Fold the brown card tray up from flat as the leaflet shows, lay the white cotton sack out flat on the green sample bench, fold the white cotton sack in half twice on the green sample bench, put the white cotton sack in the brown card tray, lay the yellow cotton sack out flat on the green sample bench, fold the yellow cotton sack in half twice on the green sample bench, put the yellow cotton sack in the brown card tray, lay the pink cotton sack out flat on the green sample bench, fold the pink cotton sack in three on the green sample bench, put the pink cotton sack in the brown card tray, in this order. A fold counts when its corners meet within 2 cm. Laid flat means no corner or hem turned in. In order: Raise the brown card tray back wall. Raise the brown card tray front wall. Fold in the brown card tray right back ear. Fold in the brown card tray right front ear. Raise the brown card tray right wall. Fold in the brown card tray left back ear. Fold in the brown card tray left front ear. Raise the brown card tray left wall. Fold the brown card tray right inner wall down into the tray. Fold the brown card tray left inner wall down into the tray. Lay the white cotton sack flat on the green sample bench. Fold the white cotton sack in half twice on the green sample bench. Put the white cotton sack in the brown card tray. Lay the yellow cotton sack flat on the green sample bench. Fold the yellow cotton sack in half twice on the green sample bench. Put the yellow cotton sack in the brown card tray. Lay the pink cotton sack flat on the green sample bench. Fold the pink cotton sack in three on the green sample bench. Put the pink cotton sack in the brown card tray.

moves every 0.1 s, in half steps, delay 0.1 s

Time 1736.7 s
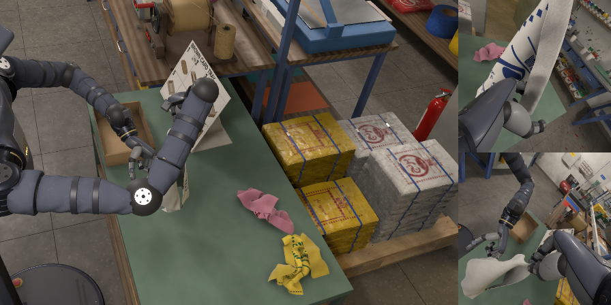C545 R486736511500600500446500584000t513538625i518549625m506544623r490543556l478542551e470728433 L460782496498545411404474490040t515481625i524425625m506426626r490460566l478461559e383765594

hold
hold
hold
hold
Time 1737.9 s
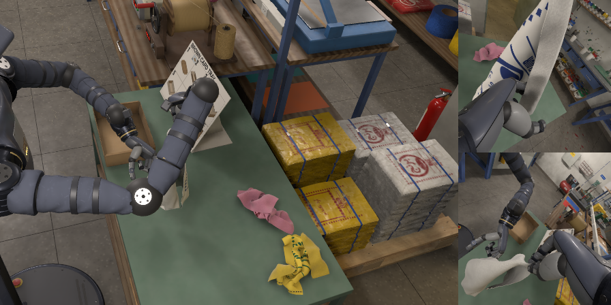C545 R486736511500600500446500584000t513538625i518549625m506544623r490543556l478542551e470728433 L460782496498545411404474490040t515481625i524425625m506426626r490460566l478461559e383765594

hold
hold
hold
hold
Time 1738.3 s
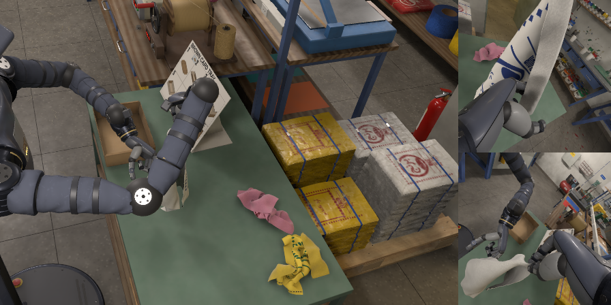C545 R486736511500600500446500584000t513538625i518549625m506544623r490543556l478542551e470728433 L460782496498545411404474490040t515481625i524425625m506426626r490460566l478461559e383765594

hold
hold
hold
Lt500498500m500501500
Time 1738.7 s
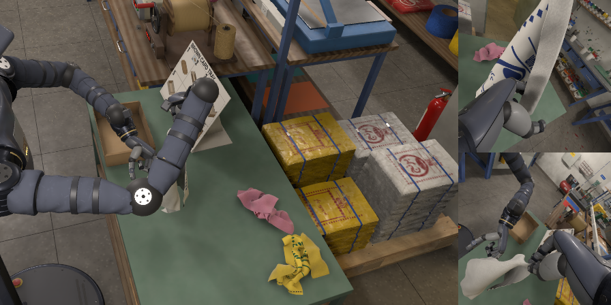C545 R486736511500600500446500584000t513538625i518549625m506544623r490543556l478542551e470728433 L460782496498545411404474490040t515481625i524425625m506426626r490460566l478461559e383765594

L498502501t500495500i500504500m500505500
L499504503
L498508505i500504500
L498510505t501491498i500503499m500505498r500500499
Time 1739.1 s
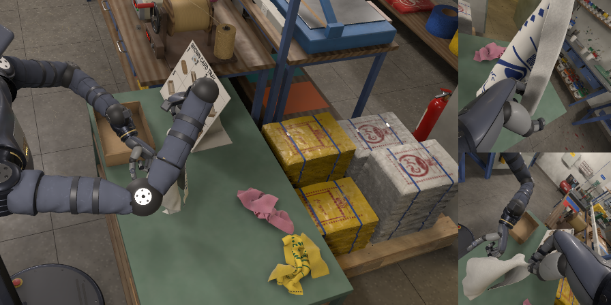C545 R486736511500600500446500584000t513538625i518549625m506544623r490543556l478542551e470728433 L460783496498545411404474490032t515477625i523429625m506430626r490460566l478461559e382765595

L496512506t500499500i500501500m500500499r500499500
L497512508t500501500m500499500r500499500
L499512507i500500501r500500501
L498510505
